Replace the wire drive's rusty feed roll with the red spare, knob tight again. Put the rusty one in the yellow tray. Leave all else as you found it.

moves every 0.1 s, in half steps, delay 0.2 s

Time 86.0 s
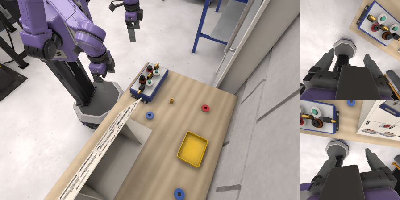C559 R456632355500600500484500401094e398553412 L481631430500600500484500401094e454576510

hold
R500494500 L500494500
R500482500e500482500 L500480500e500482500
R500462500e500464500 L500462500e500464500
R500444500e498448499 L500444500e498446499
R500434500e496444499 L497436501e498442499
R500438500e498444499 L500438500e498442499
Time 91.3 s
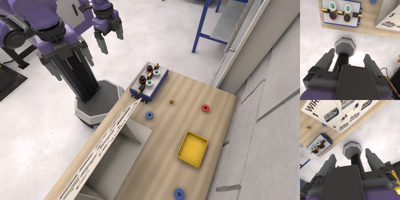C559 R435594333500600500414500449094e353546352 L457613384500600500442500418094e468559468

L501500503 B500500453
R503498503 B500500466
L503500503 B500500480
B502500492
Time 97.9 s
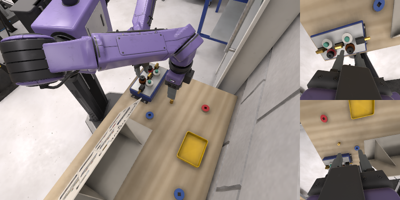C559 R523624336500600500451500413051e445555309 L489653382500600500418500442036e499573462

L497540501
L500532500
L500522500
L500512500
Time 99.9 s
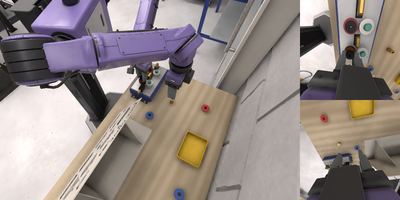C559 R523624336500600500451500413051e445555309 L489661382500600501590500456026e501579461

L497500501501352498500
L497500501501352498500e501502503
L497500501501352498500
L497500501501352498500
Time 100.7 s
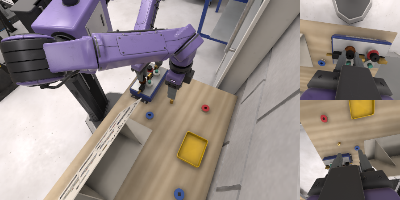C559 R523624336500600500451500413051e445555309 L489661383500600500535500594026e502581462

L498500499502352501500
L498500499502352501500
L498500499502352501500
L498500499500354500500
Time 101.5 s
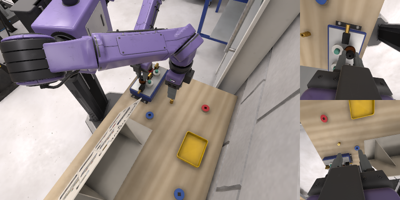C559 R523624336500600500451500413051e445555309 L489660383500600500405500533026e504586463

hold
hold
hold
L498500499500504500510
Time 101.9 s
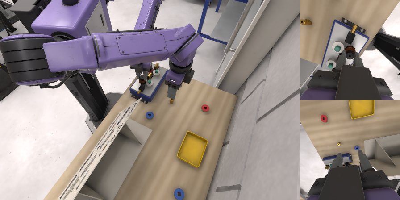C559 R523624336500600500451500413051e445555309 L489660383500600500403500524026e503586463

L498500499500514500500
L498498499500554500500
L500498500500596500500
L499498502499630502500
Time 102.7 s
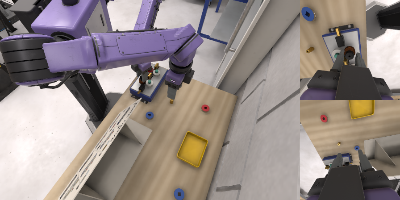C559 R523624336500600500451500413051e445555309 L489660382500600500452500588036e503583462

L500500500500648500500
L500500500500648500500
L502500501500648500500
L499500502500648500500
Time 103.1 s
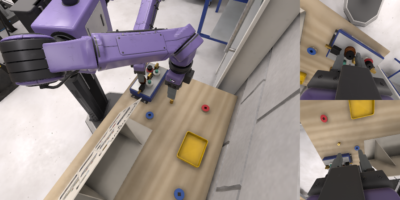C559 R523624336500600500451500413051e445555309 L489660382500600500533500594036e502581462

L500500500499648502500
L500498500499648502500
L500498500500648500500
L500500500500648500500
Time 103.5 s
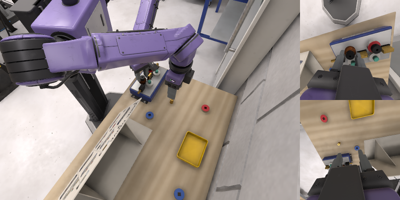C559 R523624336500600500451500413051e445555309 L489660382500600500592500539036e502580461

L499500502500648500500
L500500500499648502500
L500500500499648502500
L500500500500648500500
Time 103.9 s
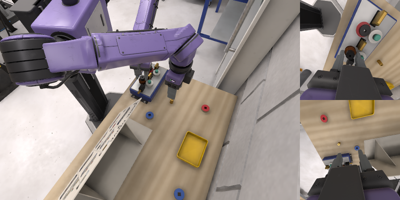C559 R523624336500600500451500413051e445555309 L489660383500600500591500458036e501579461

L500502500500648500500
L500502500500648500500
L500502500500640500500
L500500500500602500500
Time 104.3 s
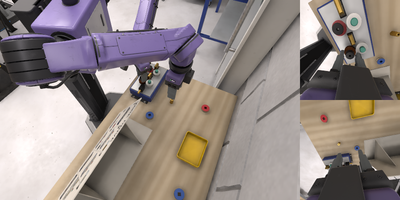C559 R523624336500600500451500413051e445555309 L489660382500600500530500404036e501578461

L499500502500556500464
L499500502502518501500
L500500500500492500500e497494497
L500500500500448500500
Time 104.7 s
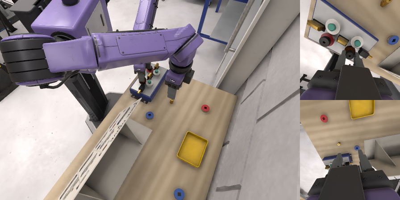C559 R523624336500600500451500413051e445555309 L489661383500600500486500401026e501578461

L500500500500404500500
L500500500500370500500
L500500500500356500500
L500500500500354500500
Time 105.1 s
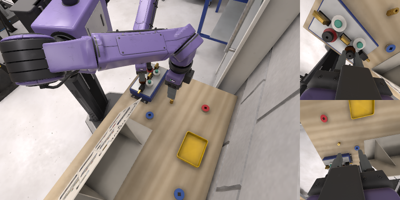C559 R523624336500600500451500413051e445555309 L489661383500600500527500404026e501578461

L500500500500352500500
L499500502500352500500
L499500502500352500500
L499500502500352500500e500502500
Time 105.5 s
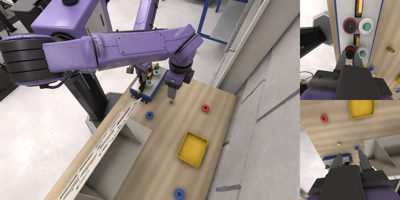C559 R523624336500600500451500413051e445555309 L489660382500600500589500455026e501579461

L497500501500352500500
L497500501501352498500
L497500501503352499500
L497500501502352501500
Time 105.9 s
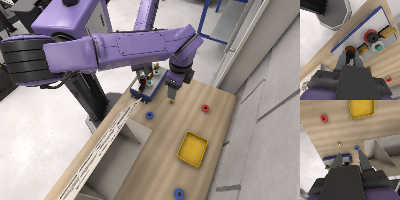C559 R523624336500600500451500413051e445555309 L489660382500600500594500535026e501580462

L497500501500352500500
L497500501501352498500
L497500501501352498500
L497500501500352500500
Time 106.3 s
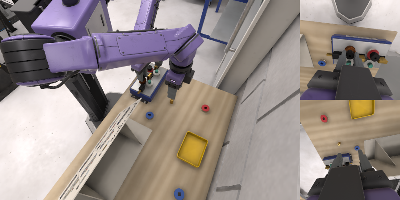C559 R523624336500600500451500413051e445555309 L489660382500600500537500593026e502581462

L496500501502352501500
L496500501502352501500
L496500499500352500500
L496500499500352500500e504510501
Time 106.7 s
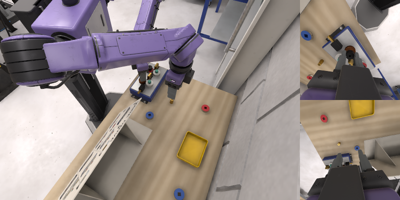C559 R523624336500600500451500413051e445555309 L489660383500600500456500590026e503583463

L496500499500358500500
L496500499500398500500
L498500499500442500500
hold
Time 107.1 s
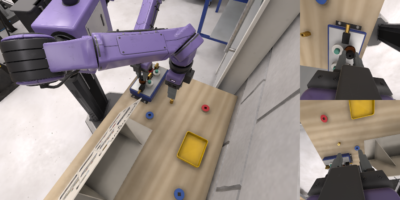C559 R523624336500600500451500413051e445555309 L489660383500600500405500533026e503585463

hold
hold
hold
L498500499500506500510
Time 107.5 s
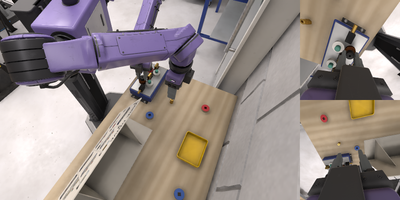C559 R523624336500600500451500413051e445555309 L489660383500600500403500523026e503585463

L498498499499516502500
L498498499499554502500
L500498500499596502500
L500498500500628500500
L500500500500642500500
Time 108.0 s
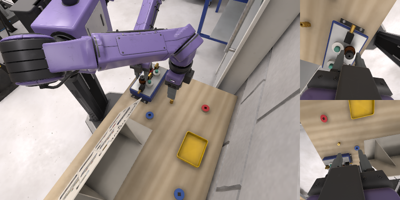C559 R523624336500600500451500413051e445555309 L489660383500600500408500538036e503585463

L500498500500646500500
L500500500500648500500
L500500500500648500500
L500500500500648500500
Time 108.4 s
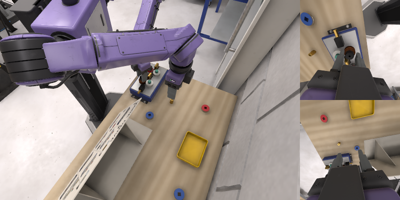C559 R523624336500600500451500413051e445555309 L489660383500600501462499592036e503583462

L500500500499648502500
L500498500499648502500
L500500500499648502500
L500500500500648500500
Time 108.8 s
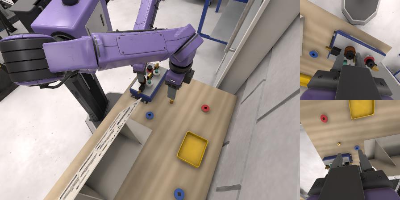C559 R523624336500600500451500413051e445555309 L489660383500600501543500590036e502581462

L500500500500648500500
L500498500500648500500
L500498500499648502500
L499500502499648502500
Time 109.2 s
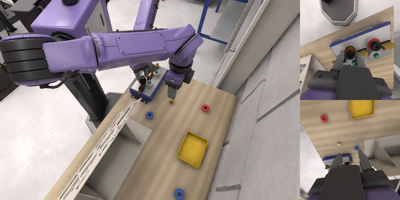C559 R523624336500600500451500413051e445555309 L489660382500600501596500529036e501580461

L499500502499648502500
L500500500500648500500
L500500500500648500500
L500502500500650500500
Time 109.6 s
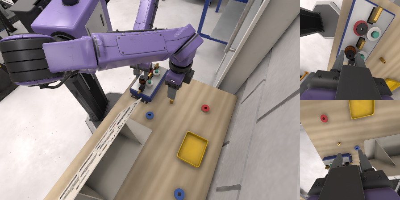C559 R523624336500600500451500413051e445555309 L489660383500600500586500449036e501579461

L500502500499648502500
L500502500499640502500e495490496
L500500500500602500500
L500500500500556500464
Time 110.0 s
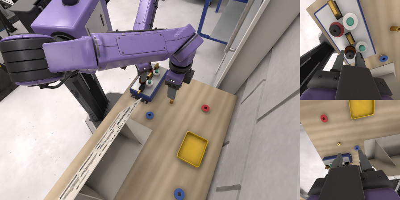C559 R523624336500600500451500413051e445555309 L489660383500600500519500402036e501578461

L500500500500518500500
L500500500500490500500
L500500500500448500500
L500500500500404500500
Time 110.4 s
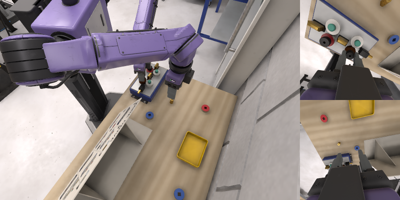C559 R523624336500600500451500413051e445555309 L489660383500600500486500401026e500577461

L500500500500372500500
L500500500500358500500
L500500500500354500500
L500500500501352498500
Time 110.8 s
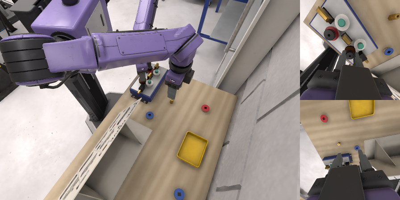C559 R523624336500600500451500413051e445555309 L489660382500600500536500407026e501578461

L499500502501352498500
L499500502501350498500
L499500502501352498500
L497500501501352498500
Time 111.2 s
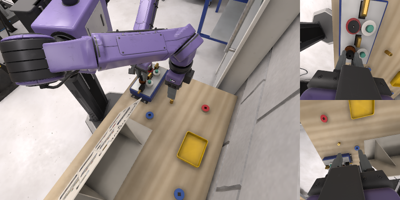C559 R523624336500600500451500413051e445555309 L489660382500600500593500464026e501579461

L497500501501352498500
L497500501501350498500e500502500
L497500501501350498500
L497500501501352498500
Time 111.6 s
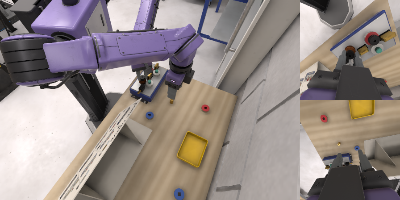C559 R523624336500600500451500413051e445555309 L489660382500600500589500545026e502580462

L497500501503352499500
L497500501502352501500
L497500501502352501500
L496500501502352501500
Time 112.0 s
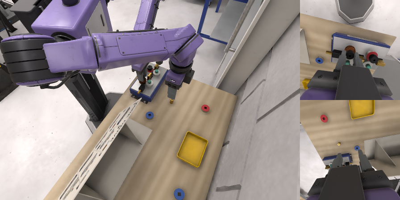C559 R523624336500600500451500413051e445555309 L489660383500600500526500596026e502582462

L496500501502352501500
L496500499500352500500
L496500499500352500500
L496500499500360500500
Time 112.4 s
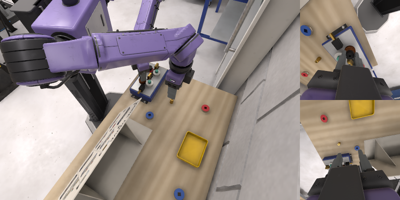C559 R523624336500600500451500413051e445555309 L489660383500600500446500584026e503584463

L496500499500398500500e502506501
hold
hold
hold
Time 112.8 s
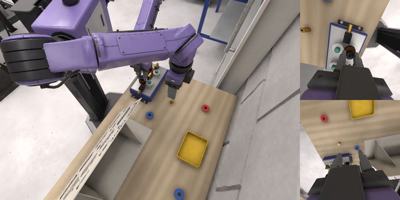C559 R523624336500600500451500413051e445555309 L489660383500600500404500528026e503585463

hold
hold
L498500499500504500510
L498498499500516500500
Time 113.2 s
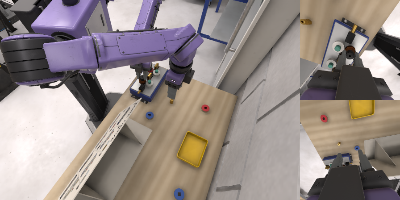C559 R523624336500600500451500413051e445555309 L489660383500600500403500524026e503585463

L498498499500554500500
L500498500500596500500
L500500500500628500500
L500500500500642500500
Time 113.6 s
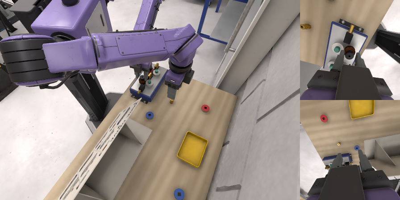C559 R523624336500600500451500413051e445555309 L489660383500600500411500545036e503584463

L500498500499648502500
L500498500500648500500
L500500500500648500500
L500500500500648500500
